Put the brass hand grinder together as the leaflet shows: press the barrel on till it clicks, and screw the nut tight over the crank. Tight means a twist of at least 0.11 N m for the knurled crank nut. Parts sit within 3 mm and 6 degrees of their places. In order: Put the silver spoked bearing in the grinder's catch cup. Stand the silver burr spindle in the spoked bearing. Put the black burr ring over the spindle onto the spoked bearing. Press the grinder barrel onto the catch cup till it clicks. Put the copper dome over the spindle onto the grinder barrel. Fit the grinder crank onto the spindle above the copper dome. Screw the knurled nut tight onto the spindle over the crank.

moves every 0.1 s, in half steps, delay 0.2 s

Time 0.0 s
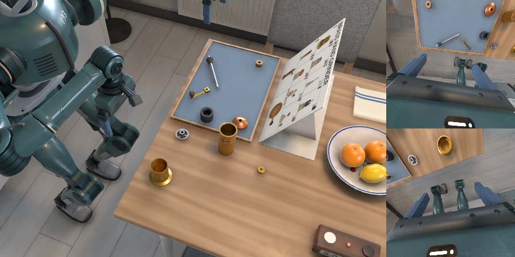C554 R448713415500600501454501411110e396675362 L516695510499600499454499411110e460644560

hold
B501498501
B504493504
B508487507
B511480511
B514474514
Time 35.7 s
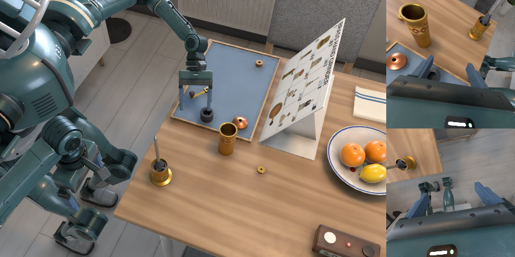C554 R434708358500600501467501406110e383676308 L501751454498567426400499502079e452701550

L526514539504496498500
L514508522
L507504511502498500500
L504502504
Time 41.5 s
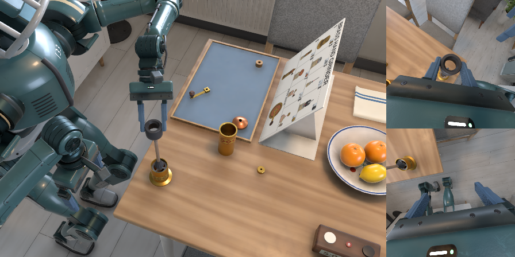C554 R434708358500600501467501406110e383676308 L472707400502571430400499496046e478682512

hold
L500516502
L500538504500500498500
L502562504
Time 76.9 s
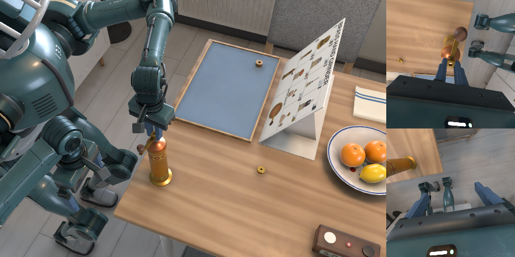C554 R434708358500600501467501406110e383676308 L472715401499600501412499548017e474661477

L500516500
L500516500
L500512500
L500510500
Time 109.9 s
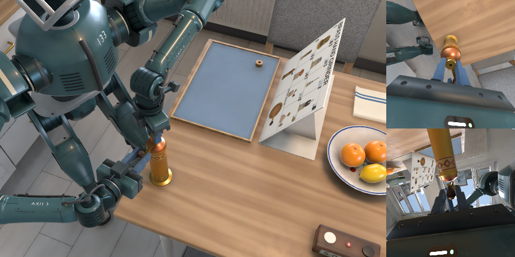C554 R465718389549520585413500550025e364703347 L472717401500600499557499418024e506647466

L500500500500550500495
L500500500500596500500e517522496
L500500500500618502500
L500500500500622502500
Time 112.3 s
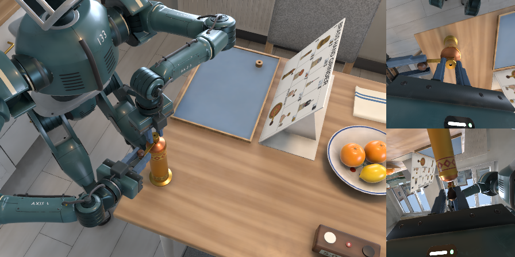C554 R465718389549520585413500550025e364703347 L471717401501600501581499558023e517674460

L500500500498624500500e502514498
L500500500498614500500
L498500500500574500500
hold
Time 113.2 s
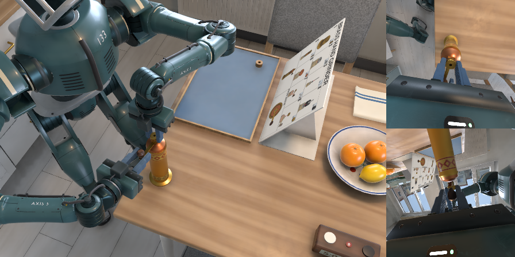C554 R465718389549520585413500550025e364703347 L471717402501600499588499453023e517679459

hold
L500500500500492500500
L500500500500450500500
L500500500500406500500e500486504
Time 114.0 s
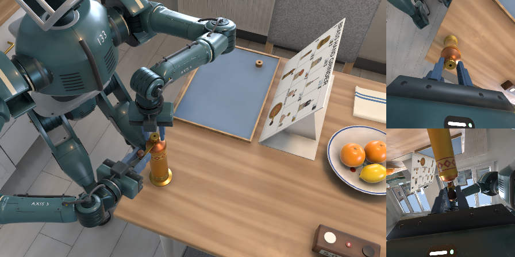C554 R465718389549520585413500550025e364703347 L471717401501600499600499508031e517677460

L500498500500378500500e499476508
L500500500500376500500
L500500500500376500500
L498500500500378502500e498482504
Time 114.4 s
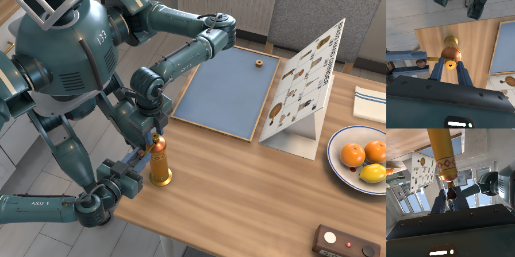C554 R465718389549520585413500550025e364703347 L471717401501600500566499575031e517673460

L500500500500378500500
L500500500502378500500
L500500500500378500500e495478506
L500500500500378500500
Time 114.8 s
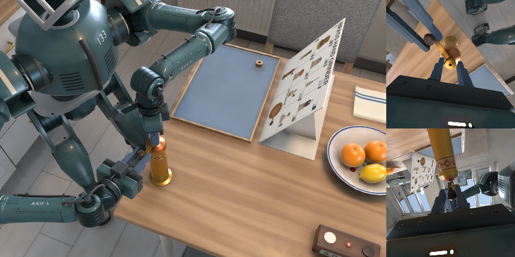C554 R465718389549520585413500550025e364703347 L471717401500600501471499596031e516669462

L500500500500378500500e493474507
L500500500500378502500
L500498500500376500500
L500498500500378500500e491472505
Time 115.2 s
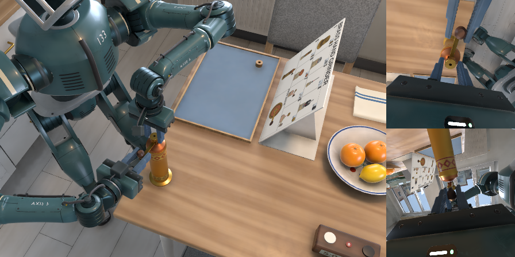C554 R465718389549520585413500550025e364703347 L471717401499600501412499548031e515665463

L500500500500378500500
L500500500500376500500e489470507
L500500500500376500500
L500498500500378502500e485470506
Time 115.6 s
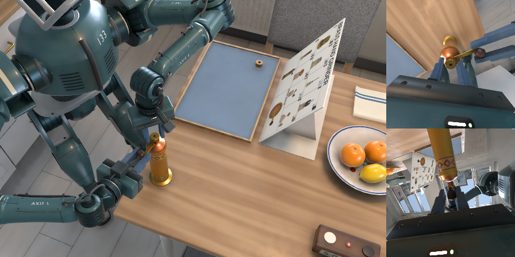C554 R465718389549520585413500550025e364703347 L472717401499600500412499452031e513659464

L500500500500378502500
L500500500500378500500
L500500500500378500500e481468504
L500500500500386500482
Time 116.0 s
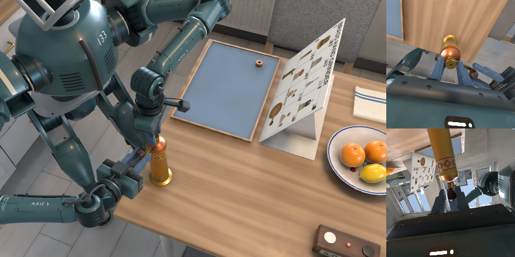C554 R465718389549520585413500550025e364703347 L472717401499600499483499401031e510653465

L500500500500428500500
L500500500500472500500
hold
L500500500500508500500
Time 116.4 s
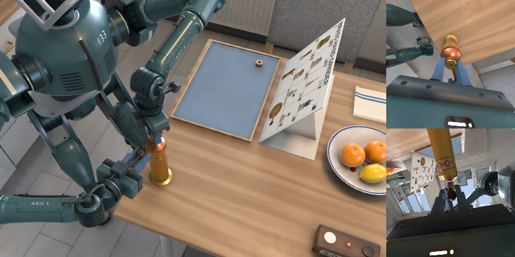C554 R465718389549520585413500550025e364703347 L471717401500600499555499416025e507648466

L500500500500546500500
L500500500500588500500e512520497
L500500500500608500500
L500500500500612500500
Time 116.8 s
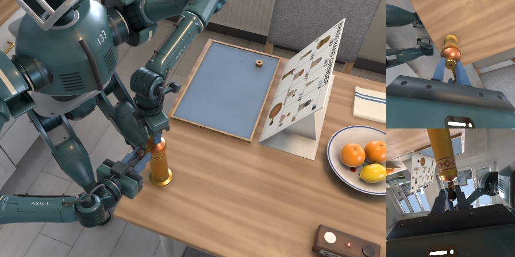C554 R465718389549520585413500550025e364703347 L471717401500600499545499411024e508649466

L500500500500614500500e517528496
L500500498500614500500
L500500500500614500500e513526495
L500500500500614502500
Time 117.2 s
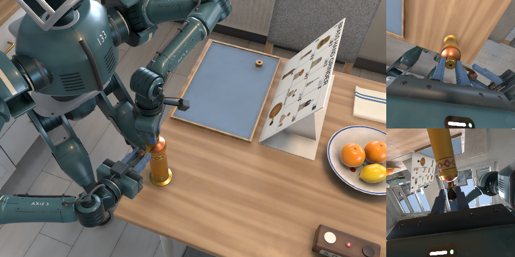C554 R465718389549520585413500550025e364703347 L472717401499600499477499403024e511655464

L500500500498614502500e510524497
L500500500498614502500
L498500500500614500500
L498500500500612500500e505520494
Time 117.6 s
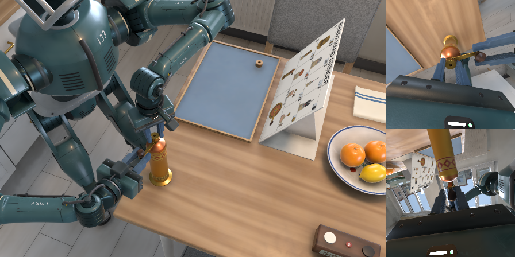C554 R465718389549520585413500550025e364703347 L472717401499600500408499460024e514660464

L500500500500614500500
L500500500500614502500
L500500500500614500500e505520494
L500500500500614500500
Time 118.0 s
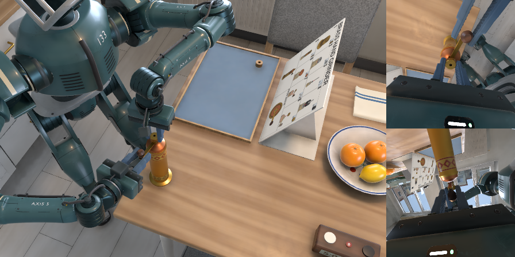C554 R465718389549520585413500550025e364703347 L471717401499600501409499541024e515665463

L498500500500614500500
L498500500500614500500e502516496
L500500500500614500500
L500500500500606500500
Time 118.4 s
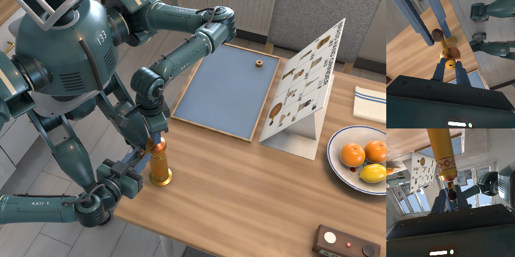C554 R465718389549520585413500550025e364703347 L471717401500600501468499595024e516670461

L500500500500568500500
hold
hold
hold
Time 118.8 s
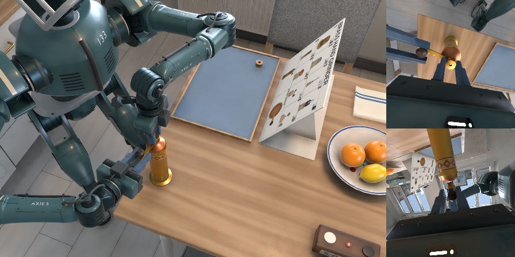C554 R465718389548520585413500549025e363703347 L471717401501600501537498593023e516673460

L500500500500534500500e502498502
L500500500500566500500
L498500502498580500500
L498500502498580500500
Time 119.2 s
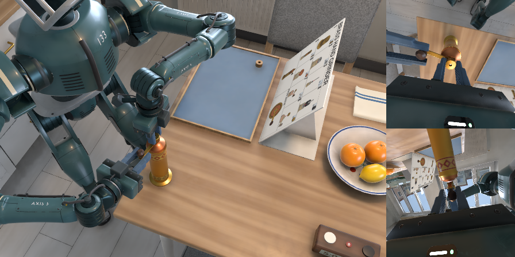C554 R465718389548520585413500549025e363703347 L471717401501600501546498589023e516673460

L498500500500580502500
L500500500500574502500e500508498
L498500500500548500500
L498500502500520500500
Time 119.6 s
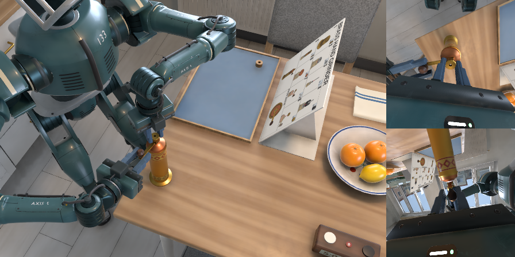C554 R465718389548520585413500549026e363703347 L471717401501600500587499550023e517676460

hold
hold
R502500500500500500510 L498500500500500500515
hold
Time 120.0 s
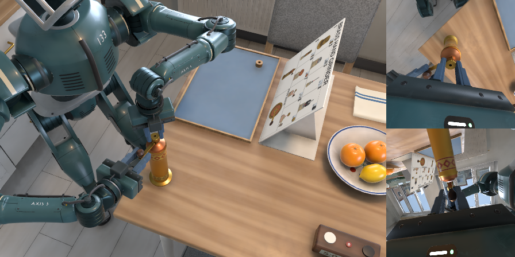C554 R465718389548520585413500549026e363703347 L471717401501600500595499530023e517676460

hold
R500500500
R498500498500500500504 L502498500500500500504
R492496485 L502482500
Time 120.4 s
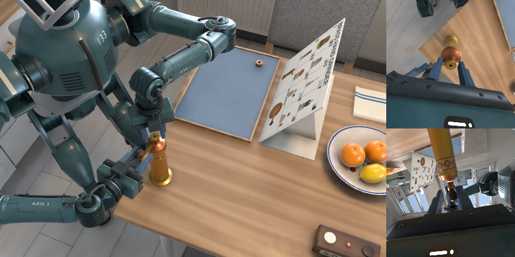C554 R465718389548520585413500549036e364703347 L471717401501600500595499530038e517676460

R483494470500500500506 L500464500500500500508
R475490457 L497452506e495468506
R472488448500500500506 L496448518500500500508e496448518
R470486444 L494446536e501448528
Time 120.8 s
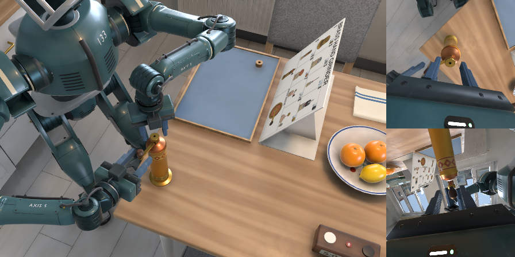C554 R464717386549520585413500549046e362702347 L471713401501600499595499530050e516674460

R470486446500500500503 L490448549500500502505e504460533
R473488453 L490456549e504464535
R478490463 L494466540502500500500e500462532
R485494474 L495480526e500472522
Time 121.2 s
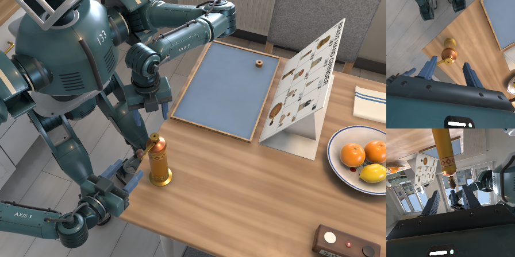C554 R458715376549520585413500550055e358701347 L470704407501600499596499530062e516665465

R491498487 L496490514
R499500494
R500500498500500500504
hold
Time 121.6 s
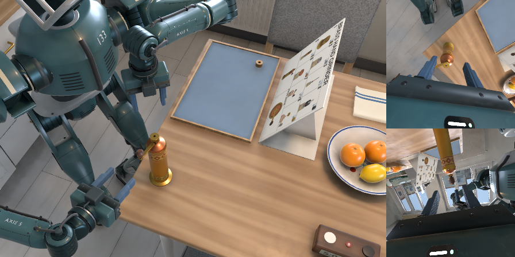C554 R454713369549520585413500550055e356700347 L469697414501600500595499530063e516659470

hold
R500500502500500500497
hold
hold
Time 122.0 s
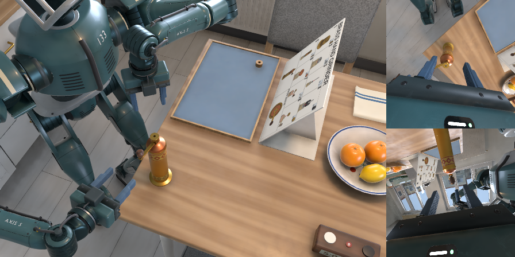C554 R454713369549520585413500550059e356700347 L469697414501600500595499530063e516659470

hold
hold
hold
hold
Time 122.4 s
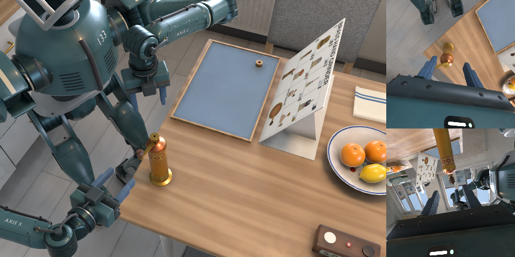C554 R454713369549520585413500550056e356700347 L469697414501600500595499530063e516659470

hold
hold
hold
hold
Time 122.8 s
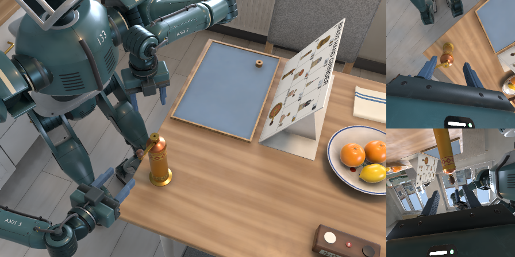C554 R454713369549520585413500550056e356700347 L469697414501600500595499530063e516659470

done
